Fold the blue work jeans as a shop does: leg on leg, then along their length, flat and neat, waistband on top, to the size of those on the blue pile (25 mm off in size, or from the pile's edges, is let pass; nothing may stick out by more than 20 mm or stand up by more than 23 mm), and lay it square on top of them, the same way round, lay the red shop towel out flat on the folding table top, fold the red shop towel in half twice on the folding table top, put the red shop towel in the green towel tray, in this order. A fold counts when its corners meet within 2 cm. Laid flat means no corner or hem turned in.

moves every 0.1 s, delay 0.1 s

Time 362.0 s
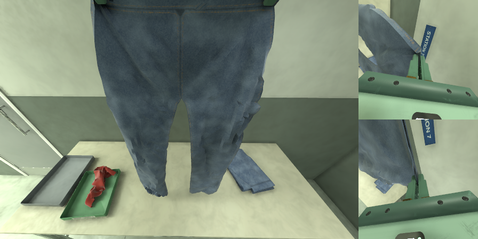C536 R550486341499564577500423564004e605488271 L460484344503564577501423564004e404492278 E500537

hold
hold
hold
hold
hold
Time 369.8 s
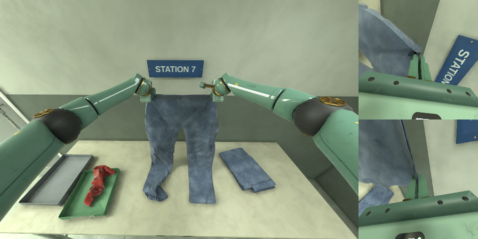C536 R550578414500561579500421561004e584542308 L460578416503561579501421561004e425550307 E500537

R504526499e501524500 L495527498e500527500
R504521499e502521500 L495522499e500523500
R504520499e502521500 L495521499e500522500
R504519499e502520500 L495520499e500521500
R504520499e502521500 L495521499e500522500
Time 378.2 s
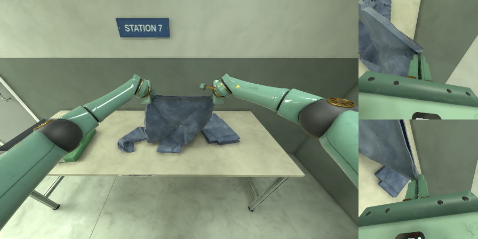C536 R550578411500561579500421561004e587540306 L460578412503561579501420561004e424555305 E500537

R501528499e503526502 L498528499e499529501
R501523498e504523502 L498523499e498526502
R501522499e504522502 L498521499e497524502
R502522499e504523502 L499522498e497524502
R502521499e504522502 L499522499e497523502
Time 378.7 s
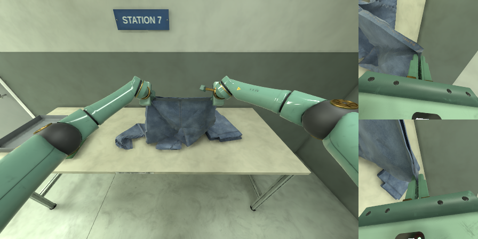C536 R550580409500561579500421561004e588541305 L460579410503561579502421561004e423558304 E500537

R502520499e504521502 L498521499e496521503
R501520499500500500500e504521502 L498520499e495520503
R501521499e504522503 L498521499e495521503
R501522499e505522503 L498522499e495522503
R501522499e505523503 L498522499e495521503
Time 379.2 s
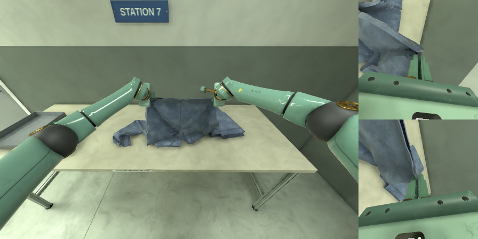C536 R550580406500561579500421561004e590541304 L461579408503561579502421561004e420558302 E500537

R502521499e505522503 L498521499e495520503
R501519499e505520503 L498519499e495519503
R501519499e505520503 L498519498e494519504
R501519499e506521503 L498519499e494519504
R502517498e507521503 L499517499e494518504
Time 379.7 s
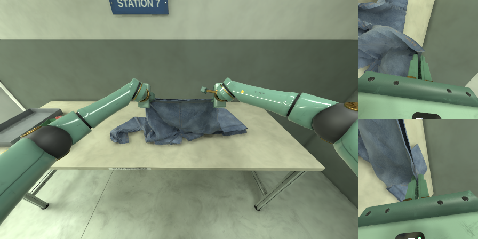C536 R550579403500561579500421561004e593540302 L460578404503561579502420561004e418557301 E500537

R502511498e506517502 L499511498e494514504
hold
hold
hold
hold
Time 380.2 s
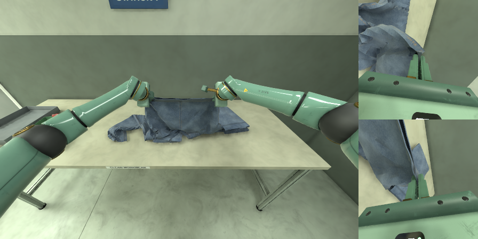C536 R550577401500561579500421561004e594540301 L461576402503561580501420561004e416556301 E500537

L498503499500499500500
L498502499
L498501499
hold
hold
hold
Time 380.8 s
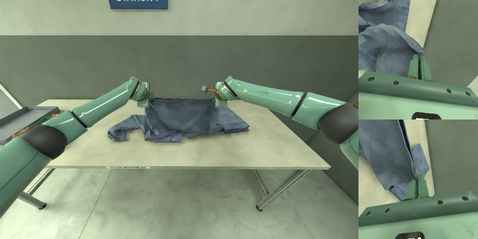C536 R550577401500561579500421561004e594540301 L461576402503560580501420560004e416556300 E500537

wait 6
R501509491498500500500 L499510490498499501500e494499498
R500519483496500500500 L499519481495499501500e488498496
R500524478495500500500 L497524477494499500500e486497495
R501524478495500500500 L497524478494499500500e487496495
R501525478495500500500 L497524479494500501500e488495496
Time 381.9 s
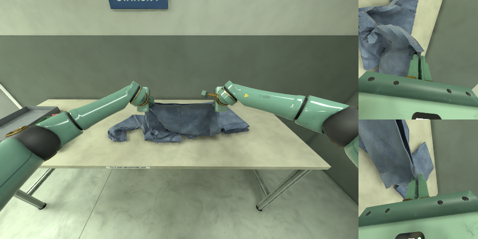C536 R550584395500565576500424565004e598542299 L460584396503565576501424565004e411555298 E500537

R501526478494501500500 L496524478493499501500e489495497
R502525479494501500500 L496524479493499500500e490495497
R503524480494500500500 L496524479493499500500e492496497
R503522479494500500500 L497524478493499501500
R503522478494500500500 L497524477493498501500
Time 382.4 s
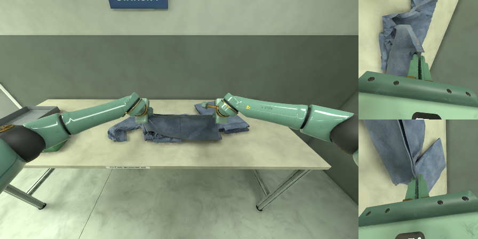C536 R550596384500572569500431572004e602545297 L460595385503572569501431572004e405553296 E500537

R503522477494501500500 L497524477494498501500
R502523477494501500500 L497522478494499501500
R502524477494500500500 L497523478493499501500
R502524478494500499500 L498524477493499501500
R501523478494501499500 L498525477494498501500e497505497
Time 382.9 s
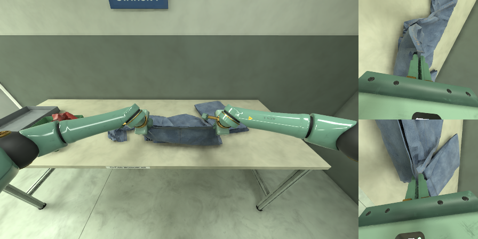C536 R550607373499579562500438579004e605548295 L460606374503579561501438579004e403557294 E500537

R500524478494501500500 L497526478494498501500
R500524478494500500500 L497525477494499501500
R501525478495500500500 L497524476494499501500
R502525477495500500500 L497523477494499501500
R502523477495500500500 L497522478494499501500
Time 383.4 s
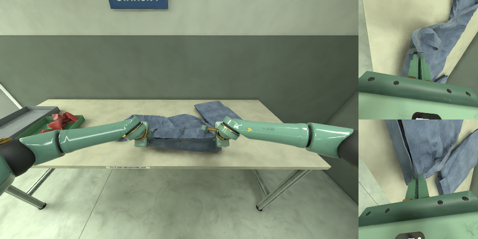C536 R550619362500584555500445584004e607553293 L460619363502584554500446584004e400561291 E500537

R502523477495500500500 L498523477495500501500
R502523478495501500500 L498523477495499501500
R502523477495501500500 L498524477495499501500
R502522477495500500500 L497525477494499501500
R501522476495500500500 L497524476495499501500e498507496
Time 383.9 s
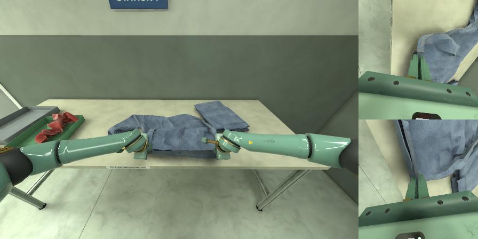C536 R550631351500588548500452588004e608558291 L460630352502588547500453588004e399566288 E500537

R500522476496501499500 L498522475496499501500
R500522475 L498521475
R501519477499500500500 L498519477
R501512484 L499513485
hold
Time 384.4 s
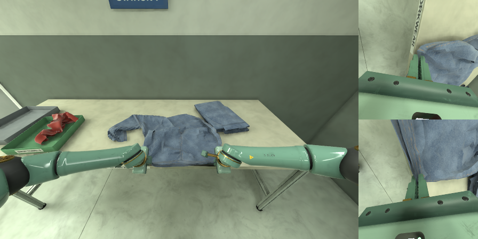C536 R550640340500590544500456590004e610562289 L460640341502590544500456590004e397570285 E500537

L498502497
hold
hold
hold
hold
R501501494 L498502494e500497502
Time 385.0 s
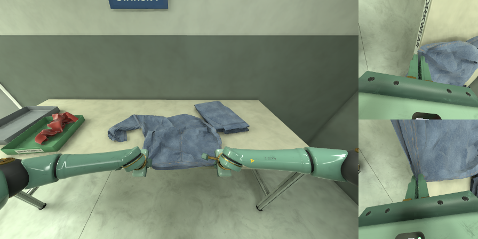C536 R550641340500590544500456590004e610562289 L460641341502590544500456590004e397570285 E500537

R501501490 L498502490
R501502488 L498501489e499492503
R501500488499499499500 L498501489
R501494491499495497500 L498501492e500493502
R500487496500489496500
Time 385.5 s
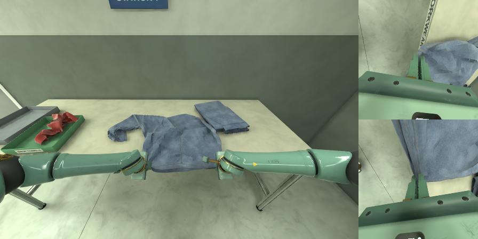C536 R550640336500590544496456590004e611561288 L461641337502590544500456590004e396567286 E500537

R498483499501487494500
R496482499502486494500
R494482499502486494500
R492483499502486494500 L498502498498500501518
R490483500502486493500
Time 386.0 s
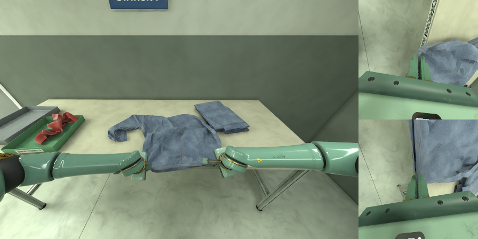C536 R548631337499588547470455584004e611554290 L460641337502590543500457590015e396567286 E500537

R488482500502485493500 L499501499499500500524
R487483501502486493500
R486484500502487494500 L500500498500500500505
R485484500502486494500
R485485500503486493500 L500498498
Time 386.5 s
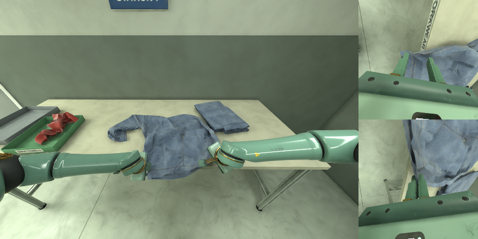C536 R541622337497586551444456571004e607547294 L460642337502591542501458591044e396567286 E500537

R483486501503487493500 L499488496
R482487501502487493500 L497478493
R481487501502487493500 L496475492
R480488500502486493500 L495477492
R479488500502486493500 L493479494
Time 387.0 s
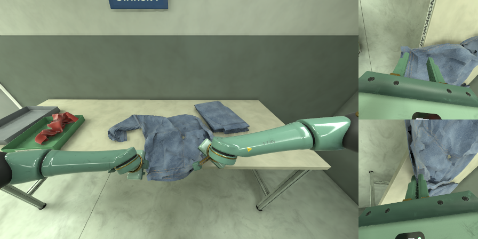C536 R531615338495584554424462552004e599541299 L458632334502590543500457591044e392562285 E500537

R479489500502487493500 L492480496
R479489500502488493500 L491481499
R478489500502487493500 L490481501499500501500e492485497
R477492500502487493500 L490482501
R476494500502487493500 L489482499499499500500
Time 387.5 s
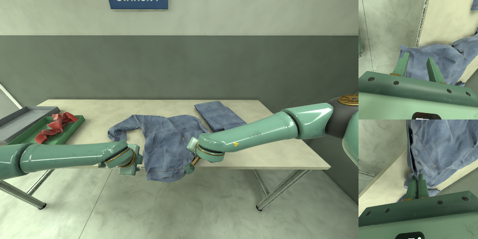C536 R519610338494583556409472531004e588535303 L453622333501591542501458591044e388555282 E500537

R476495500501487493500 L487483499
R475496500501487492500 L485484500499500500500
R475497500502487492500 L484485501
R475497499502487493500 L483484501499500500500
R475498499501487493500 L482484501499500500500
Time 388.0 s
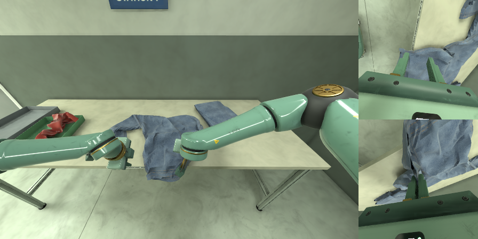C536 R506609338492582556401485508004e575531306 L446613333501591540500460591044e382550277 E500537

R475499499501487492500 L481484502
R475500499501487492500 L479486501499500500500
R475501499501487493500 L478487500
R476502499500487493500 L476486500
R477504499500487493500 L475487500499500501500
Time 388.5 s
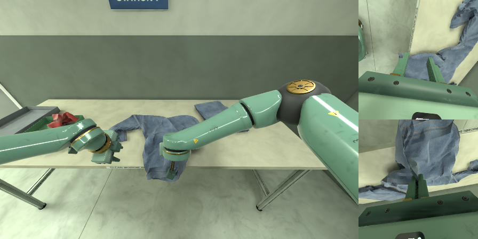C536 R493610338490583555401499484004e561530307 L434606334502592539500461592044e375546268 E500537

R477504499501487492500 L475488501
R477505499501487492500 L474488501
R478506498500487493500 L472490501499500500500e491492483
R478507497500487493500 L469492501
R479508498500487493500 L469492502
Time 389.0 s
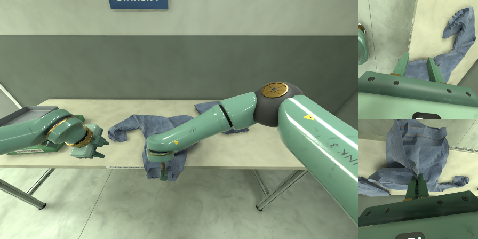C536 R481613337489584554409513461004e549531305 L420600334501593538501462593044e370543258 E500537

R480509498500487492500 L469492502
R481510498500487492500 L467493502499500500500
R483511498500487493500 L466495502
R484512498500486493500 L465497503
R485511499500487493500e486512496 L467498503499500501500
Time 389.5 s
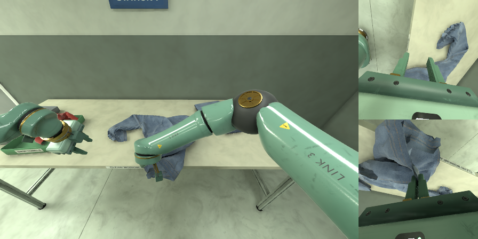C536 R471619336488585551423525441004e539535303 L402597335502593537501463593044e367542250 E500537

R490507499500492496500 L479498502
hold
hold
hold
hold
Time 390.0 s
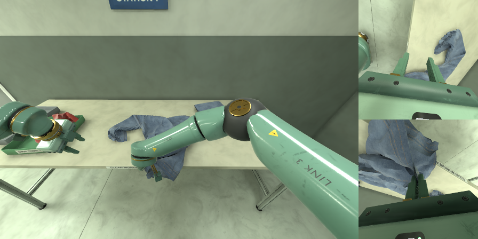C536 R468622337488586550429528435004e536538303 L396598336501593536501464593044e367542249 E500537

hold
R501499499
L501500500
L501500500
hold
